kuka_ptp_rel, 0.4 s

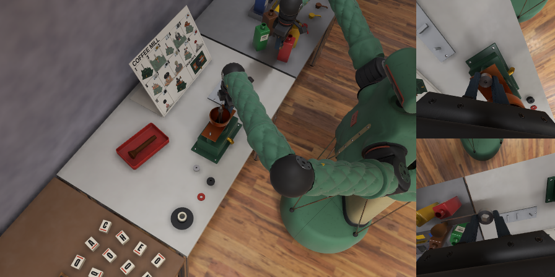R joints 116 67 -84 130 -62 106 -91, 509 -303 242, 0 0 -100, 38 93 0, 34. L joints 128 25 -117 108 120 -73 93, 686 2 142, 0 0 -100, -39 92 0, 26. Torso joints 481. Camera 691 897 1384, 4 -51 -86, -99 -15 4

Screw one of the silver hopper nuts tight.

R: PTP_REL {A1 0.04, A2 0.00, A3 0.03, A4 0.06, A5 0.04, A6 0.01, A7 0.07}
R: GRIP(0.4)
L: PTP_REL {A1 -0.03, A2 0.04, A3 0.05, A4 0.05, A5 -0.07, A6 -0.02, A7 -0.17}
L: GRIP(38.4)
